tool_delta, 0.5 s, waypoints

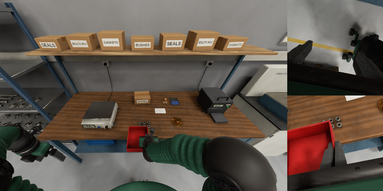R 29 661 336, -1 74 67, 100 1 0, 4. L -498 596 175, 0 100 0, 100 0 0, 110. Base. Head 0 40. Camera 892, 0 65 76, 100 0 0

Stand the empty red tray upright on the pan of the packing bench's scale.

R500499499500500500496 L500499500 B594618504 E500500
